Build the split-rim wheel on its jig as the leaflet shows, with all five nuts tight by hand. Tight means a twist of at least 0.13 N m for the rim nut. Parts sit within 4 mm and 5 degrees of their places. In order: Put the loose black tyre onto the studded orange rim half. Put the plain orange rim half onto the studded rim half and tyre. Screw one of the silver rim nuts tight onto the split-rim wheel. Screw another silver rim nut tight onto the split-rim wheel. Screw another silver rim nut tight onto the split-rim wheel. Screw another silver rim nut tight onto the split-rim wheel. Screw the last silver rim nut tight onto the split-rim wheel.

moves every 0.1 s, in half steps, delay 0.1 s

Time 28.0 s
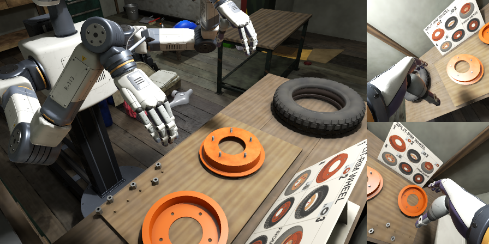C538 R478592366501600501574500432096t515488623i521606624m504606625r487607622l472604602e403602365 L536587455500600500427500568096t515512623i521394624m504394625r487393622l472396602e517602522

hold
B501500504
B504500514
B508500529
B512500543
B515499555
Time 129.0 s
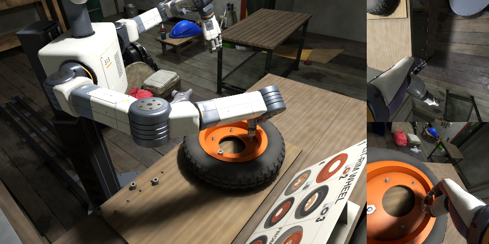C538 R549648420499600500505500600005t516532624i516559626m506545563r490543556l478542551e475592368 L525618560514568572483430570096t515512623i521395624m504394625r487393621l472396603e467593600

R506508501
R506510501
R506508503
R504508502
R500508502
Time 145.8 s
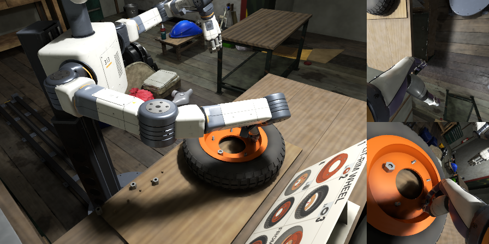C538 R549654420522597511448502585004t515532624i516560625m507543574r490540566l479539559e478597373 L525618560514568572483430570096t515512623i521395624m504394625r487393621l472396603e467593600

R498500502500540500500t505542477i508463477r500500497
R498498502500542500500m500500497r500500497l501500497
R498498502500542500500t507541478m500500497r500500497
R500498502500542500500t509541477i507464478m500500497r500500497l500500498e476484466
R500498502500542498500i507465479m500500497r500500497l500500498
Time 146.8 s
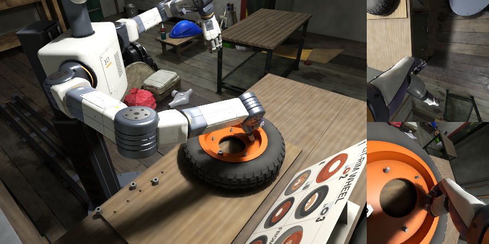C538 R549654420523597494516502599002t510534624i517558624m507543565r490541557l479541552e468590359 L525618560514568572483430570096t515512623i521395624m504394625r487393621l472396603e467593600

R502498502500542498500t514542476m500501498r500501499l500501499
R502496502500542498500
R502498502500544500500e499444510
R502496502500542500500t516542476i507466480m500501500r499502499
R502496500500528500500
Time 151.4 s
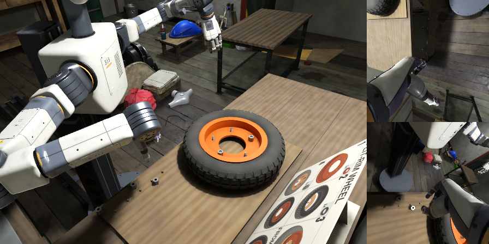C538 R460636386503600500473501596013t515527624i515566626m506544574r490540566l479539560e395596332 L525618560514568572483430570096t515512623i521395624m504394625r487393621l472396603e467593600

R452578481499494506500
R473580489
R483572494500498502500
R492544499
R498518500
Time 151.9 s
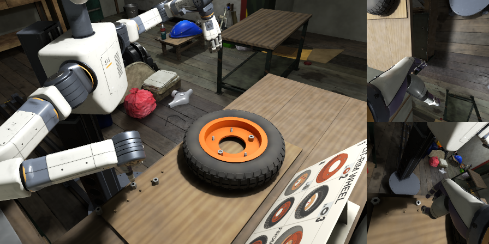C538 R448653382499600500468500595013t515527624i515566626m506544574r490540566l479539560e384600334 L525618560514568572483430570096t515512623i521395624m504394625r487393621l472396603e467593600

hold
hold
R500500500
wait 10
R499522506500498500500t500497500i499504500
R497544512500494500500
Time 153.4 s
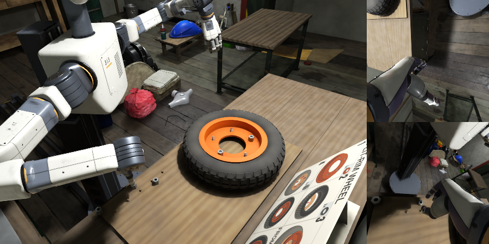C538 R448656382499600500467500595013t515527624i515567626m506544574r490540566l479539560e384600334 L525618560514568572483430570096t515512623i521395624m504394625r487393621l472396603e467593600

R497556512i500503500
R499550506
R500532502
hold
hold
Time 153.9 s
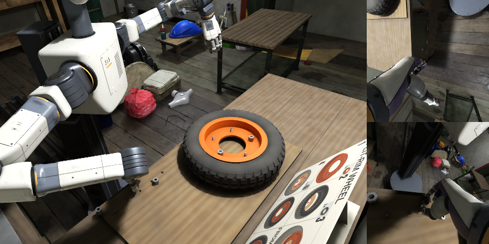C538 R448666384499600500465500594018t514524624i515570626m506544574r490540566l479539560e388599333 L525618560514568572483430570096t515512623i521395624m504394625r487393621l472396603e467593600

hold
R500500500
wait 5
Rt501505500i500494500
hold
Ri500494500
Rt500504500i500494500
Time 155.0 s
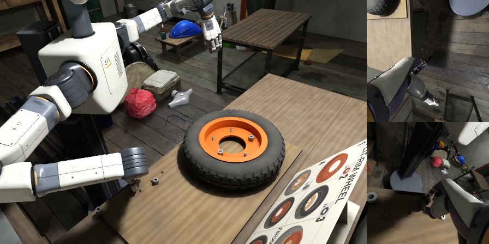C538 R448666384499600500465500594011t515528624i515564626m506544574r490540566l479539560e388599333 L525618560514568572483430570096t515512623i521395624m504394625r487393621l472396603e467593600

Ri500494500
Rt500503500i501494500
Rt500501500i501497499
Rt500504499i501494498m500500499l500500499
Rt501510497i501489496m500500497r500500497l500500497
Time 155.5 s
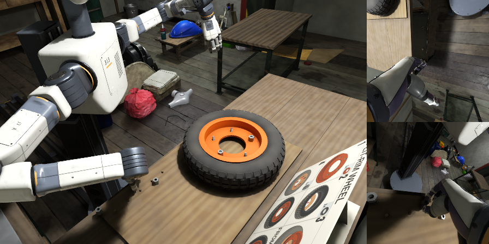C538 R448666384499600500465500594006t515530624i516559626m506544574r490540566l479539560e388599333 L525618560514568572483430570096t515512623i521395624m504394625r487393621l472396603e467593600

Rt501515495i502486495
Rm500500497r500500497l501500497
Rt501514496m500500497r500500497l501500498
Ri502486495m500500497l501500498
Rm500500497r500500497l500500498
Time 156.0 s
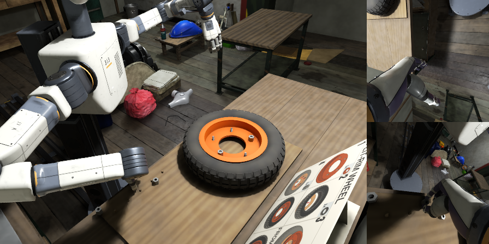C538 R448666384499600500465500594005t515532624i516558625m506544569r490540561l479539555e388599333 L525618560514568572483430570096t515512623i521395624m504394625r487393621l472396603e467593600

R502484500
R504454502m500500497r500501497l500500498
R507422505
R509398507m500500497r500501498l500501498
R519392512500504500500
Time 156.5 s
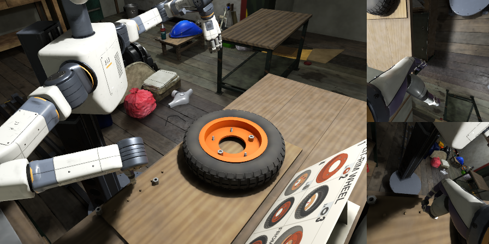C538 R449653385499600500465500594005t515532624i516558625m507545566r490541558l479540552e387599334 L525618560514568572483430570096t515512623i521395624m504394625r487393621l472396603e467593600

R539398522500512500500t502514496m500500497r499501499
R563424537500526502500
R586458549500538502500r500501499l500501499
R599486555500546500500
R603498559500548500500e582468499
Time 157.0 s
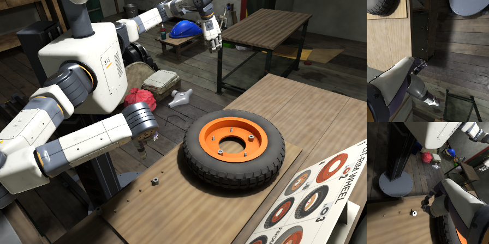C538 R465637394498600499487500599005t515532624i516558625m507545563r490542556l478541551e401594332 L525618560514568572483430570096t515512623i521395624m504394625r487393621l472396603e467593600

R603500559502550500500e583464503
R605500560500550498500
R605500558500550498500
R604500561500550498500
R603500559502550498500
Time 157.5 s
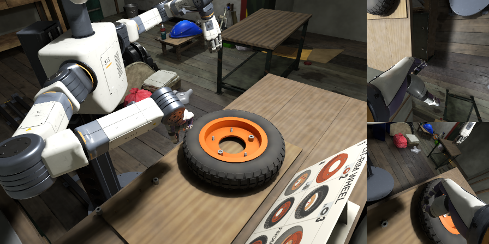C538 R490637409498600500529501596005t515532624i516558625m507545563r490542556l478541551e423585334 L525618560514568572483430570096t515512623i521395624m504394625r487393621l472396603e467593600

R603502559502550498500e590460532
R601512557500548498500
R592528552500540498500
R571544542500530496500
R548554529500518496500
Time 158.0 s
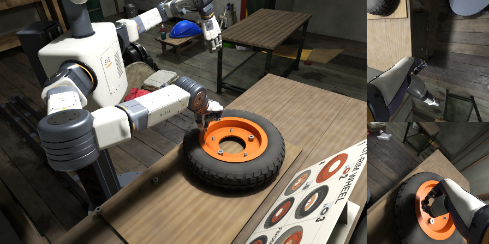C538 R513641422498600501560501580005t515532624i516558625m507545563r490542556l478541551e444578343 L525618560514568572483430570096t515512623i521395624m504394625r487393621l472396603e467593600

R524546513
R510528503
hold
hold
hold
hold
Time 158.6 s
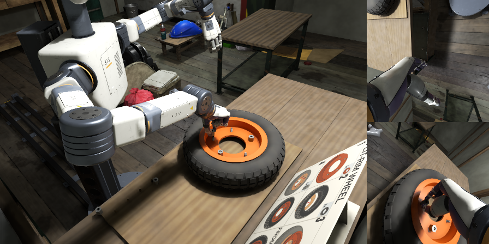C538 R516647424499600500563500578005t515532624i516558625m507545563r490542556l478541551e448580345 L525618560514568572483430570096t515512623i521395624m504394625r487393621l472396603e467593600

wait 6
R500504502
R502510502
R504512502
R506510499
R504508500
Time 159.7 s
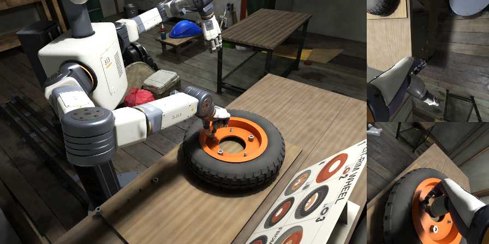C538 R517649424499600500563500578005t515532624i516558625m507545563r490542556l478541551e449581345 L525618560514568572483430570096t515512623i521395624m504394625r487393621l472396603e467593600

R502508500
R500508500
R500512500
R500516498e502498502
R500514498
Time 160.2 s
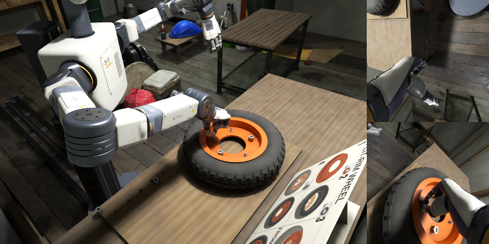C538 R517652424500600500563500578004t515532624i516558625m507544563r490542556l478541551e450581345 L525618560514568572483430570096t515512623i521395624m504394625r487393621l472396603e467593600

hold
hold
R498502500
hold
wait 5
R500502500505488509500t503513496i502487496r499501500
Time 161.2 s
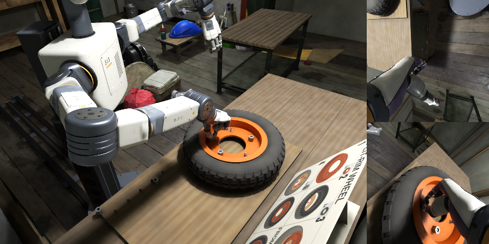C538 R517652424500600501563500578004t515532624i516559625m507544563r490542556l478541551e450581346 L525618560514568572483430570096t515512623i521395624m504394625r487393621l472396603e467593600

R500504498510476517500t501506499i501494499r500501500
R502504498515466522500t500499500i500501500r500499500
R502506498517464522500t500497500i500502500r500499500
R502504498517464522500t500496500i500503499
R506502497514468521500
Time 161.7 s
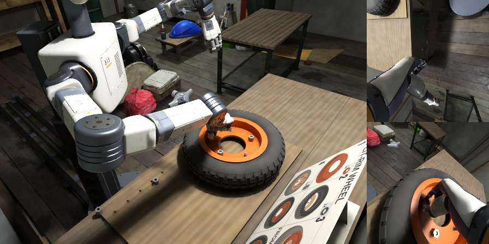C538 R517653424484598508544500590008t515530624i515562626m507544563r490542556l478541551e454589347 L525618560514568572483430570096t515512623i521395624m504394625r487393621l472396603e467593600

R517500492510480513500t499500500
R529500491t500501500
R528500501i499502500m500499503r500500502l500499502
R514500519m500499507r500499506l500498505
R477500527i500501500m500499505l500499504e500492500
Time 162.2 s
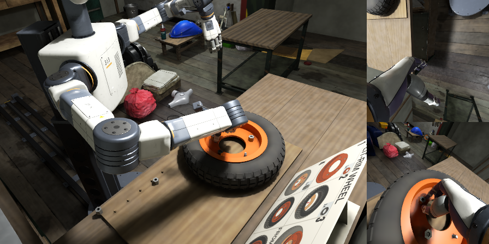C538 R521653423475596511533497594010t515529624i515564625m507544563r490542557l478541551e459593351 L525618560514568572483430570096t515512623i521395624m504394625r487393621l472396603e467593600

R446500524m500500507r500499503l501498503e478486482
R443498496r500500502l501499504e463488472
R461498472t507506500r500500502
R512500460500500500500m499501502r500500502l500500502
R551500470t501501500r500500502
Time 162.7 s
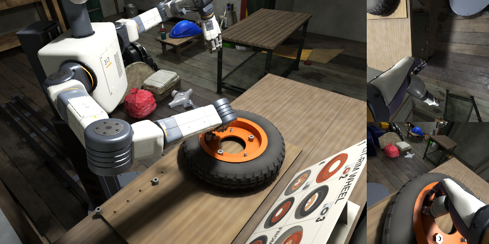C538 R513653424476596511533498594011t515528624i515565625m507543572r490541563l479539558e455591347 L524618560514568572483430570096t515512623i521395624m504394625r487393621l472396603e467593600

R557502504m500500501l500500501
R537502528t499499500
R487502542r500499501e513490511
R449500530e482488486
R443498498e463490472
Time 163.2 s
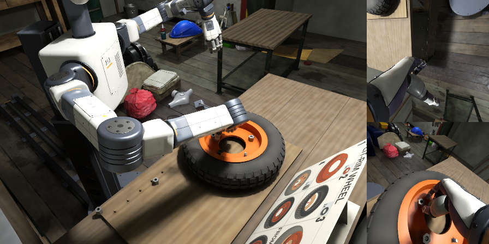C538 R520653425475596511533498594011t513528624i515565625m507543574r490541565l478539559e460592352 L525618560514568572483430570096t515512623i521395624m504394625r487393621l472396603e467593600

R460502470t509505500e465502474
R513500458e491504493
R551500468t501501500
R557502502
R535504526t499500500i499494499
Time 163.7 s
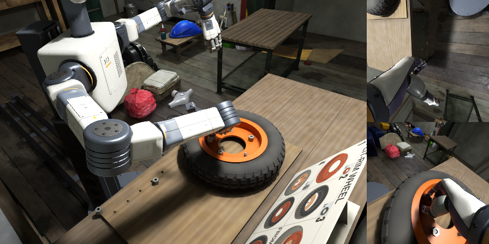C538 R519652421476596511533497594012t516529625i515569626m507543574r490540566l479539559e458592350 L524618560514568572483430570096t515512623i521395624m504394625r487393621l472396603e467592600

R487502542
R449500532i500499500m500500501e482492486
R443498498e463490472
R463500472t506505500e467498476
R513502458e491506493
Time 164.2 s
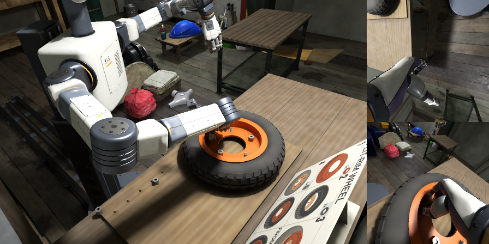C538 R514653426476596511533498594013t513526625i515565625m507543574r490540566l479539559e457591349 L525618560514568572483430570096t515512623i521395624m504394625r487393621l472396603e467592600

R553500470e524504517
R557502502
R535502528
R487500542
R449500530
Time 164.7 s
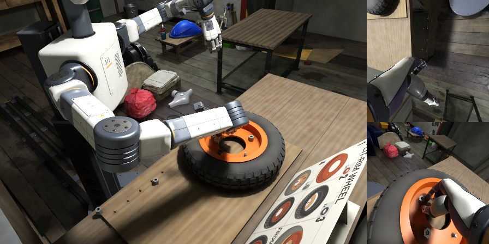C538 R521653424475596511533498594010t515529625i515565626m507543575r490540566l479539559e460592352 L525618560514568572483430570096t515512623i521395624m504394625r487393621l472396603e467593600

R443498496
R463500472t507505499e467496476
R514500460e493498495
R551502468t500501500
R557504502
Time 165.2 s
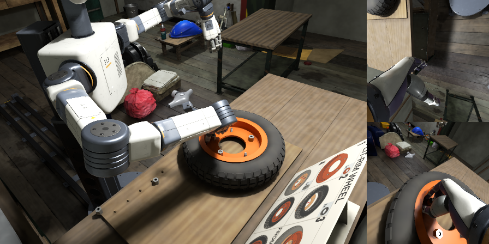C538 R514653422476596511533498594010t516529624i515565626m507543575r490540566l479539559e455591347 L524618560514568572483430570096t515512623i521395624m504394625r487393621l472396603e467593600

R537504528
R487502544
R447498532e482490486
R443498498e465490472 Le500504498
R463500472t508505500e467496476
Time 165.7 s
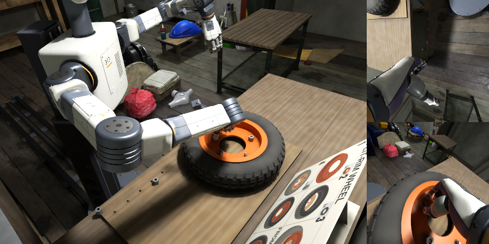C538 R516653426475596511533498594015t510524625i515565626m507543575r490540566l479539559e457591349 L525618560514568572483430570096t515512623i521395624m504394625r487393621l472396603e467592600

R513502458
R551498468t501501500
R554502500
R535502526
R487502542e513492511
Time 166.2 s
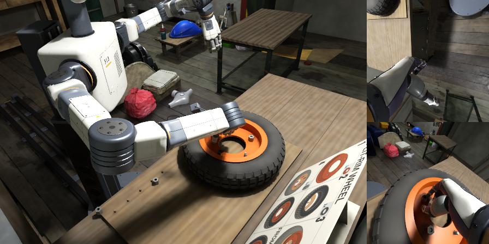C538 R520653421476596511533497594011t516529625i515567626m507543575r490540566l479539559e458592350 L525618560514568572483430570096t515512623i521395624m504394625r487393621l472396603e467593600

R451500532e485486488
R445500498
R463504472t506505499
R511502458
R549502466
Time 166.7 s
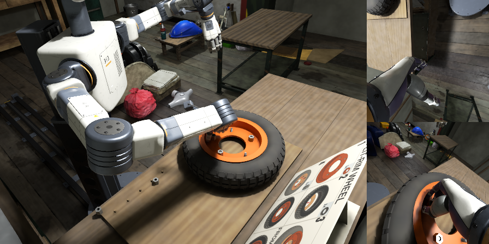C538 R513653423476596511533498594010t515529624i515565626m507543575r490540566l479539559e455592347 L524618560514568572483430570096t515512623i521395624m504394625r487393621l472396603e467592600

R551502492
R537502506
R512500513t500499500i500496499
Ri500499500
hold
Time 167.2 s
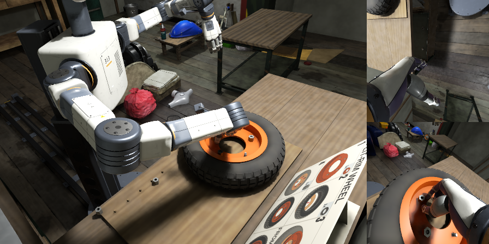C538 R521654422475596511533498594010t515529624i515564625m507543575r490540566l479539559e459593351 L525618560514568572483430570096t515512623i521395624m504394625r487393621l472396603e467592600

hold
hold
hold
hold
hold
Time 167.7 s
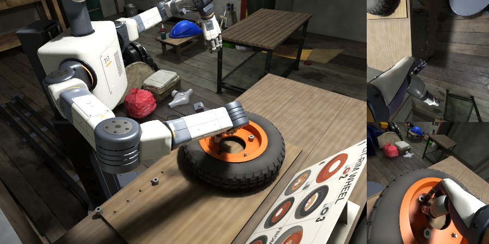C538 R521653422475596511533498594010t515529624i515564626m507543575r490540566l479539559e459593351 L525618560514568572483430570096t515512623i521395624m504394625r487393621l472396603e467592600

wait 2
R503500512 Le504512498
R502500522
R477500529
R450498524
R445500496
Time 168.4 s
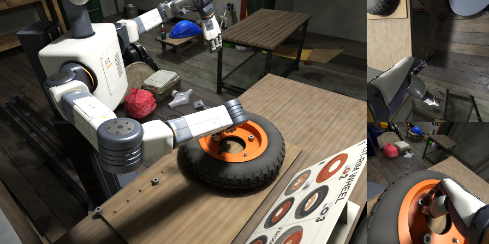C538 R520653425476596511533498594011t514528624i515564626m507543575r490540566l479539559e460594351 L525618560514568572483430570096t515512623i521395624m504394625r487393621l472396603e468594599

R462500470t506506500
R513500458e493500495
R551500470t500501500
R557502504
R537502526
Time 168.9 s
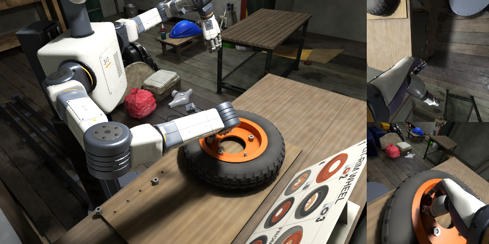C538 R518653421476596511533497594012t515529624i515569627m507543575r490540566l479539559e458594350 L524618560514568572483430570096t515512623i521395624m504394625r487393621l472396603e467593600

R487502542
R449498532e482490486 Le498500500
R443498498e465488474
R463500472t507505500
R516498460t503503500
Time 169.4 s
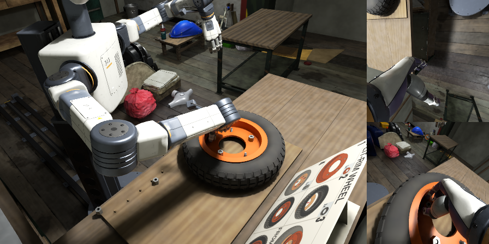C538 R513653425476596511533498594011t514528625i515565626m507543575r490540566l479539559e455593347 L525618560514568572483430570096t515512623i521395624m504394625r487393621l472396603e467593600

R551500470t501501500
R557502502t499500500
R537502526
R487502542e511494509
R447498532e482490486
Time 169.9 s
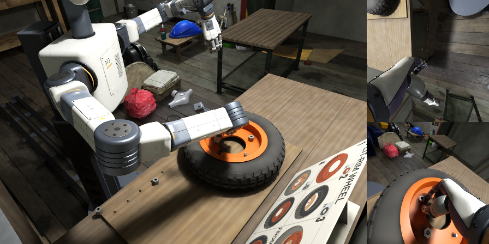C538 R521653424475596511533498594010t515529625i515565626m507543575r490540566l479539559e460594351 L525618560514568572483430570096t515512623i521395624m504394625r487393621l472396603e467593600

R441498499e463488472
R462502470t508505500
R513500458
R551500468t501501500
R557502504
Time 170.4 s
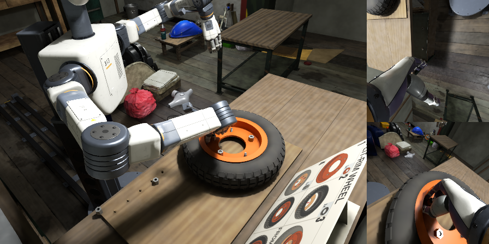C538 R514653421476596511533497594010t516529625i516565626m507543575r490540566l479539559e454593347 L524618560514568572483430570096t515512623i521395624m504394625r487393621l472396603e467593600

R537502528
R487502542e511492509
R449500532e482490486
R443500498e465490474
R463502472
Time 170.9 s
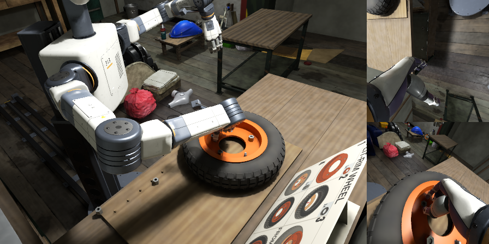C538 R516653426475596511533498594015t511524625i515565626m507543575r490540566l479539559e457593349 L525618560514568572483430570096t515512623i521395624m504394625r487393621l472396603e467593600

R513500458
R551500470
R555502502
R537502528
R487502542e511492509
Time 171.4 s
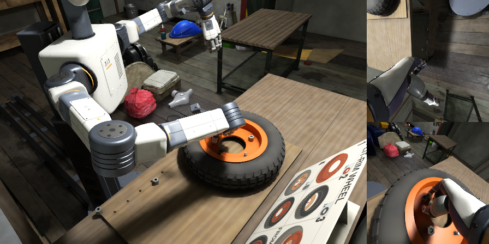C538 R520653421476596511533497594011t515529625i515566626m507543575r490540566l479539559e458594350 L525618560514568572483430570096t515512623i521395624m504394625r487393621l472396603e468594600

R449500532e482490486
R441500499e463488472
R461502472
R514500460t504504499
R551500468t501501500
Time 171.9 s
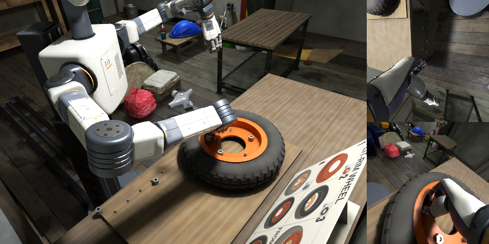C538 R513654424476596511533498594011t515528625i515565626m507543575r490540566l479539559e455592348 L524618560514568572483430570096t515512623i521395624m504394625r487393621l472396603e468594599

R555502502
R535502528t499499500
R487502542
R449500530e482488486
R443500496
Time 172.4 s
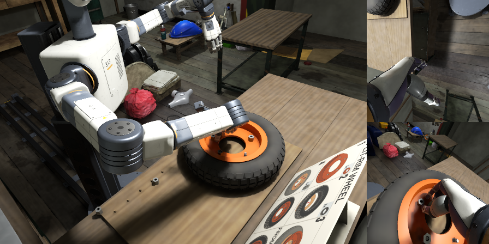C538 R519654426476596511533498594012t510527624i515565626m507543575r490540566l479539559e458593350 L525618560514568572483430570096t515512623i521395624m504394625r487393621l472396603e468594599

R460502470t508505500
R511502456
R551500468t501501500
R557500502
R539500526t499500500e535494528
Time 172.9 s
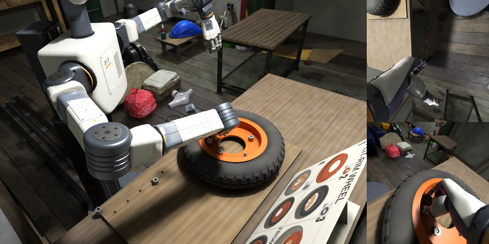C538 R518654421476596511533497594012t516529624i515570627m507543575r490540566l479539559e458594350 L524618560514568572483430570096t515512623i521395624m504394625r487393621l472396603e467593600

R488500540e513488511
R451498532
R451498508
R473502491500496500500t506504500
R504500483500484500500
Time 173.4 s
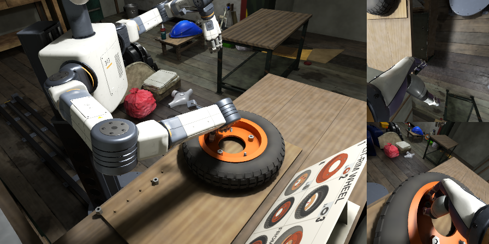C538 R515654426476596511533498594012t513526625i515565626m507543575r490540566l479539559e457592349 L525618560514568572483430570096t515512623i521395624m504394625r487393621l472396603e467593600

R517500488500468502500
R518500496500460502500
R510500501500458500500
R502500502500472500500e525502523
hold
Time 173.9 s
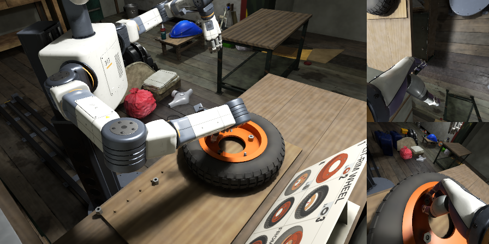C538 R517654424473596504506497600010t515529625i515565626m507543575r490540566l479539559e464595355 L525618560514568572483430570096t515512623i521395624m504394625r487393621l472396603e467593600

hold
hold
hold
hold
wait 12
R500500500500512500500t500498500i500502500
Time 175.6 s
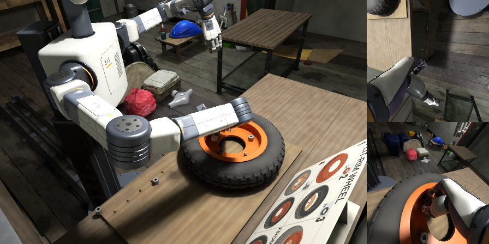C538 R516654424473596503504498600010t515529625i515565626m507543575r490540566l479539559e464595355 L525618560514568572483430570096t515512623i521395624m504394625r487393621l472396603e467593600

R500498500500522500500
R500498498500534500500
R500500498500538500500e467488474
R500500498500542500500
R500498498500542500500
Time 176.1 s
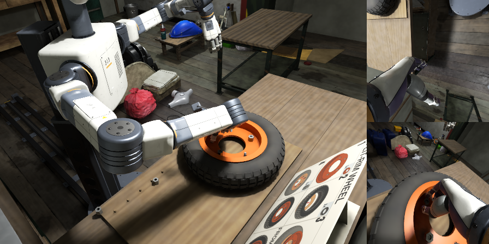C538 R517654424474596509527498596012t515527625i515566626m507543575r490540566l479539559e458593350 L525618560514568572483430570096t515512623i521395624m504394625r487393621l472396603e468594600

R500498498500544500500
R498500498502542498500
R498500500502534498500
R498500500500526500500e483482490
R500500500500514500500
